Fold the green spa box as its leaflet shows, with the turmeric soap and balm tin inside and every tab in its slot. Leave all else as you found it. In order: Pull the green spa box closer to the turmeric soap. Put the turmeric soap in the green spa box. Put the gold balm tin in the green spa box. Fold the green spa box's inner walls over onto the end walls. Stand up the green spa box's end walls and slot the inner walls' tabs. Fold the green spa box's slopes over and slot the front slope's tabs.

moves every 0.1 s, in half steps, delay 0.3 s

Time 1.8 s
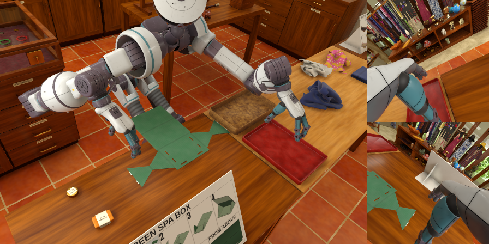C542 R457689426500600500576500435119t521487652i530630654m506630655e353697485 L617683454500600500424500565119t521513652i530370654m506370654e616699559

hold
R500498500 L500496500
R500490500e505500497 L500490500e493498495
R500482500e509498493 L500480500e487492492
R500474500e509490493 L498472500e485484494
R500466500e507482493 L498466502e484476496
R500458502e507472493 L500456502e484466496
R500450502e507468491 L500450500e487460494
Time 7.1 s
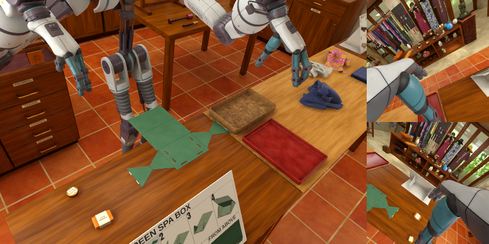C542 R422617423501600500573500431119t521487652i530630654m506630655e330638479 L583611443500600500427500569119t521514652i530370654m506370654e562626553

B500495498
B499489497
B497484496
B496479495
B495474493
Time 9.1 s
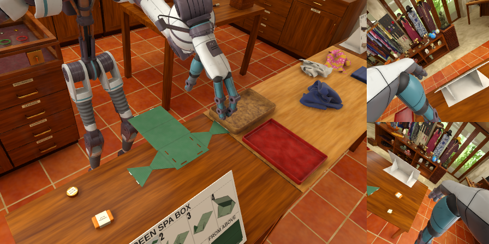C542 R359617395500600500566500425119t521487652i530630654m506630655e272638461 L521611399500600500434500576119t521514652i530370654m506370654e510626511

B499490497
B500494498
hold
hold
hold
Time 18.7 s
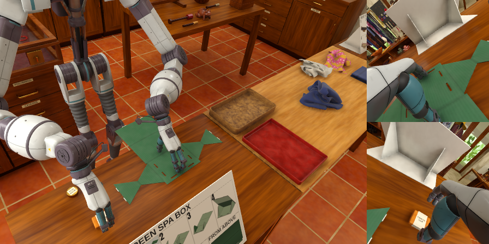C542 R445722372500600500555500416088t521504653i530612654m506612655e327676444 L502735446502600498434502575119t522509652i530370654m506369655e501686582

Lt500497501
Lt500497501
Lm500502501
hold
Lm500501501
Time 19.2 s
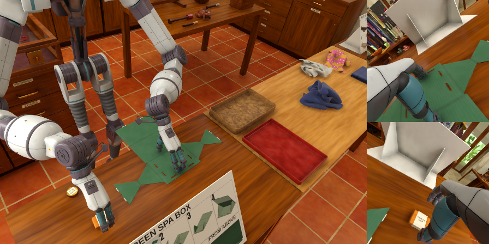C542 R445722372500600500555500416088t521504653i530612654m506612655e327676444 L502735446502600499435502576119t522510652i530370654m506371654e501686582

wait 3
Lm499500500
hold
Lt501498501
hold
Lm500499500
hold
Lt501499500
hold
Lm500498500
hold
Lt501498501m499498500
hold
hold
Lt501500499
Lm500498500
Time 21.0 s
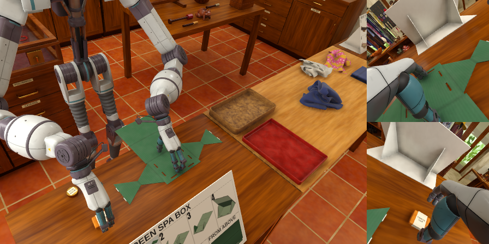C542 R445722372500600500555500416088t521504653i530612654m506612655e327676444 L501735446502600498435502576118t522509652i530370654m506370654e502685582

hold
hold
hold
hold
hold
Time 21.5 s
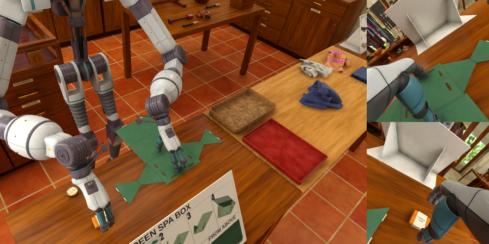C542 R445722372500600500555500416088t521504653i530612654m506612655e327676444 L501735446502600498435502576119t522509652i530370654m506369654e502685582

Lm500499500
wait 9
R498528502500494500500t500501500i500495501m500498500 L512468508500512500500
R498554504500490502500t500505500i500492501m500494500 L526434517500526500500
R498556506500492502500t500508500i500489500m500491500 L545436531498542502500t499503501m500501500e575436554
R500540504t500511500i500489500m500489500 L553464543496556504500t499505500
R498526502t500510500i500490500m500489500 L561482549496562504500
R498514504t500510500i500490500m500489500 L559488547496564504500
R498506500t500509500i500489500m500489500 L559490545496562504500
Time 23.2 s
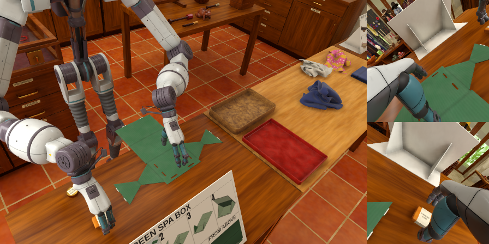C542 R445730372499600500559501419077t521508653i530605655m506607655e327677446 L506725449502600498449503586119t523510652i530370654m506369654e511678588

Rt500509500i500489500m500489500 L559490543496560504500
Rt500509500i500495500m500495500 L557490541496558504500
Rt500510500i500495500m500495500 L555490541496556504500
Rt500502499m500499499 L555490541496554504500
Rt501506498i500492498m500497499 L555488539496556504500
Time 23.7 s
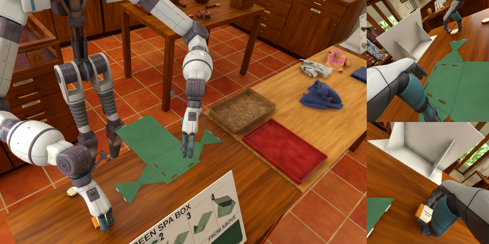C542 R445734373499600500559500419046t521522654i530588655m506590655e327678447 L522722461499600495504505600119t522514652i530370654m506370654e529657603

Rt502512497i500488497m500495498 L557488539498558502500
Rt502515497m500496499 L559490539498560502500
Rt502517498i500489498m500495499 L547492533498550504500
L524496517500528504500
hold
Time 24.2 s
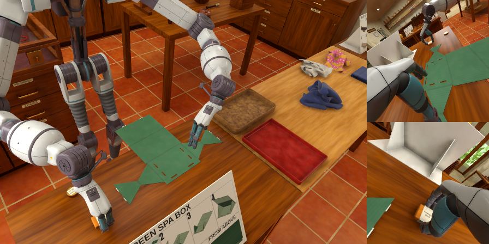C542 R445734373499600500559500419041t521524653i530585655m506586654e327678447 L536719472495600493553509584119t522514652i530370654m506370654e534648604

Rt502516497
hold
hold
hold
R498502502 L500502502
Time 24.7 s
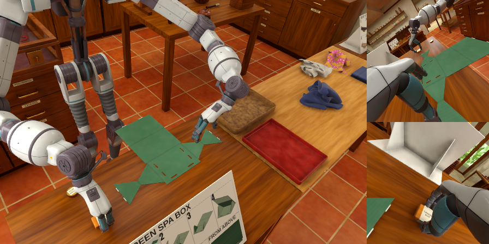C542 R445734373499600500559500419041t521524653i530586655m506586654e327678447 L542718476492599493571511569119t522514652i530370654m506370654e534648599

hold
hold
hold
R504468506500496500500
R512438516500488500500
R533440539500470500500
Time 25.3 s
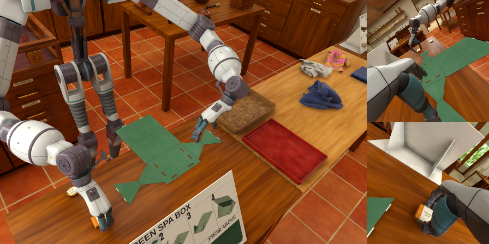C542 R444734373500600500559500419041t521525653i530586655m506586654e327678447 L542718476492599494571510569119t522514652i530370654m506370654e534648599

R552472569502450500500
R562494583502440500500
R566496581502440500500e519480476
R566500581502440500500
R564502583502438498500
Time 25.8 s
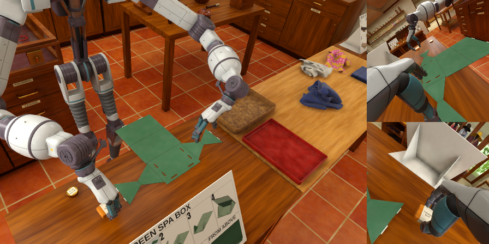C542 R451724381499600500575500434041t521525653i530586655m506586654e326675444 L542718476492599494571510569119t522514652i530370654m506370654e534648599

R560502585502438498500
R560498585502440498500
R564498583502440500500
R566500581502438500500
R568500582502438500500
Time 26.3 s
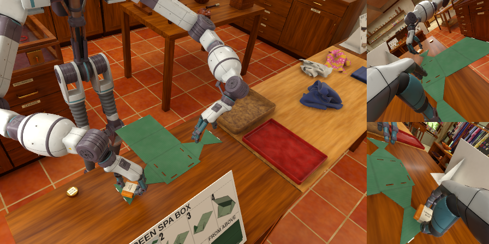C542 R468725403499600499599500484041t521525653i530586655m506586654e334671438 L542718476492599494571510569119t522514652i530370654m506370654e534648599

R568498584502440500500
R566498587502440500500
R562502583502444500500
R552516569502458500500i499488497
R541530551502474502500
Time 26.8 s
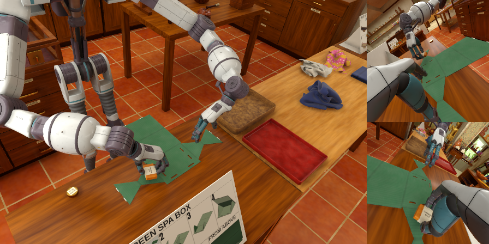C542 R485724425500600499592501539041t521525653i530586655m506586654e353670436 L542718476492599494571510569119t522514652i530370654m506370654e534648599

R529538537502488502500
R521534526
R510522514
hold
hold
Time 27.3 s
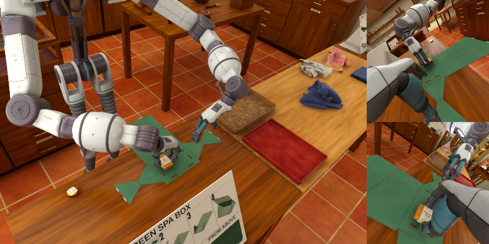C542 R498730441499600500574500567040t521524653i530586655m506586654e372671440 L542718476492599494571510569119t522514652i530370654m506370654e534648599

hold
Rt501512498i500491498m500496499
Rt500504500i500497500m500499500
Rt500499500i500501500m500501500
hold
Ri500501500m500501500
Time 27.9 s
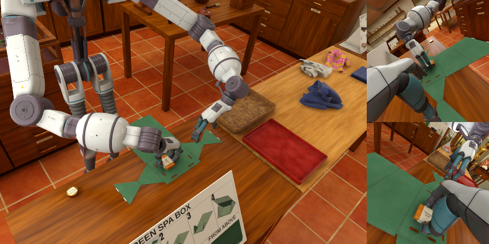C542 R500733443499600500574500567041t521524653i530586655m506586654e374672441 L542718476492599494571510569119t522514652i530370654m506370654e534648599

Rt500499500i500501500m500501500
Rt500497500i500503500m500503500
Rt500494500i500509500m500508500
Rt500492500i500511500m500511500
Rt500491500i500512500m500512500
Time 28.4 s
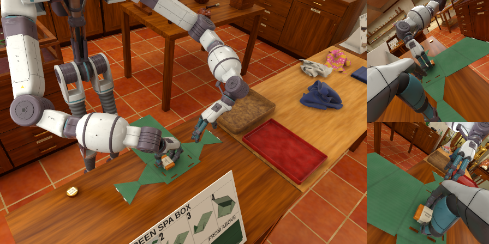C542 R500733443499600500574500567045t521522653i530588655m506588655e374672441 L542718476492599494571510569119t522514652i530370654m506370654e534648599

Rt500490500i500511499m500511500
Rt500490500i500511499m500511500
Rt500491500i500509500m500510500
Rt501495500i500506500
Rt501499500
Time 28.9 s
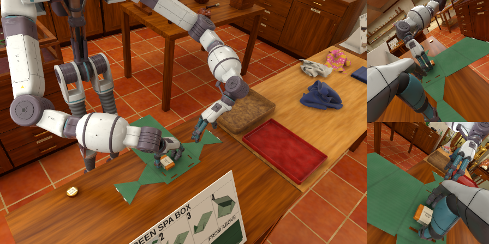C542 R500733443499600500574500567073t521510654i530604655m506603655e374672441 L542718476492599494571510569119t522514652i530370654m506370654e534648599

hold
Rt500501500
hold
R498490500
R486450492500506500500
R468414481500514500500
R437422459500526498500
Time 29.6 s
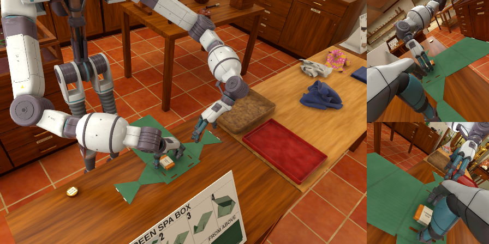C542 R499733443499600500574500567086t522505654i530611655m506611655e374672441 L542718476492599494571510569119t522514652i530370654m506370654e534648599

R407458444500538500500
R387486439500546500500
R385494439500548500500 L498498498500500498500
R383500441502548500500
R383504443502548500500
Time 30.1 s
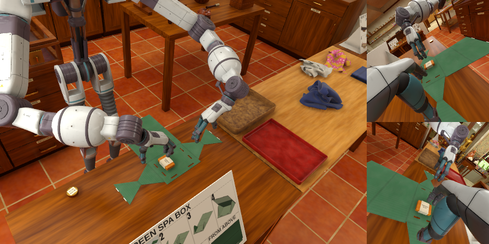C542 R484717434500600500588501548086t522505654i530612655m506611655e356669436 L542718476492599494571510569119t522514652i530370654m506370654e534648599

R383506443500548500500
R383506443500548500500
R385508443500548500500
R385508443500548502500
R387508447498548502500
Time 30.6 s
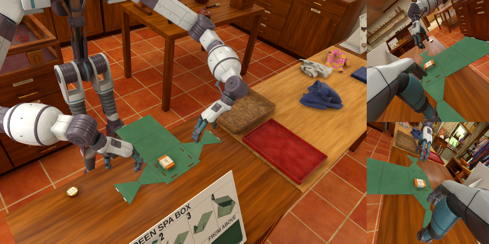C542 R452718419500600500600500505086t522505654i530612655m506611655e319667438 L542718476492600494571510570119t522514652i530370654m506370654e534648599

R387508449498548502500
R385510447500548500500
R391510444500544500500
R431506464498528502500
R476504487498510502500
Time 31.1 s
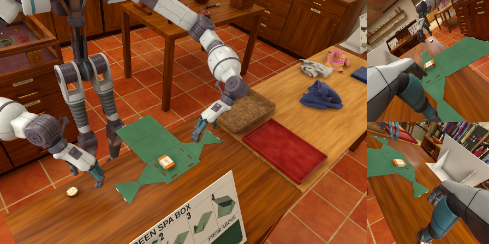C542 R421720404500600500592500461086t522505654i530612655m506611655e290657445 L542718476492600494571510570119t522514652i530370654m506370654e534648599

hold
hold
hold
hold
R502536506t500502500i500497500m500497500
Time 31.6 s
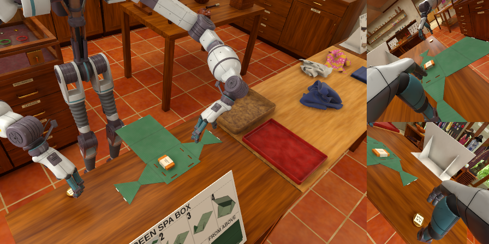C542 R409721398500600500584500446086t522505654i530612655m506611655e279651449 L542718476492600494571510570119t522514652i530370654m506370654e534648599

R504568512t500506500i500493500m500493500
R502570510t500509500i500490500m500490500
R502546504t500511500i500489500m500489500 L502500500
R500526502t500510500i500489500m500489500
R500516502t500510500i500489500m500489500
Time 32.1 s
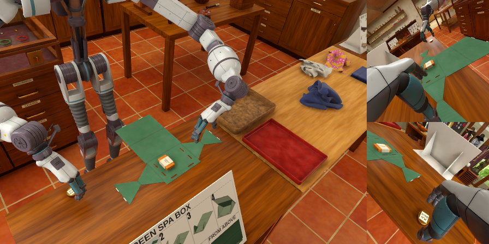C542 R410730400500600500584501446078t522508654i530607655m506607655e281655451 L542718476492600494571510570119t522514652i530370654m506370654e534648599

R500506500t500509500i500489500m500489500
Rt500509500i500489500m500489500
R498504500t500510500i500488500m500488500
Rt500511500i500494500m500494500
Rt500508500i500494500m500499500
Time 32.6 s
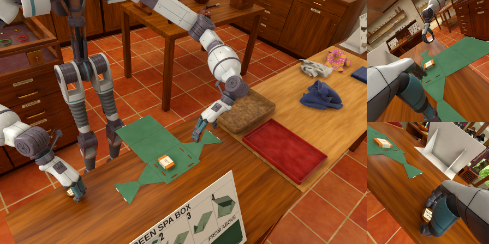C542 R410735400500600500584500446048t522522654i530590655m506590655e282659453 L542718476493600494571510569119t522514652i530370654m506370654e534648599

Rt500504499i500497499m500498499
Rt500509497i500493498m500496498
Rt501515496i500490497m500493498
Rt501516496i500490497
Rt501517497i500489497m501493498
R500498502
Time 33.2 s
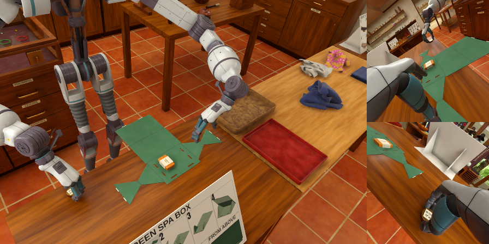C542 R410735400500600500584500446037t522526654i530583655m506583655e282659453 L542718476492600494571510570119t522514652i530370654m506370654e534648599

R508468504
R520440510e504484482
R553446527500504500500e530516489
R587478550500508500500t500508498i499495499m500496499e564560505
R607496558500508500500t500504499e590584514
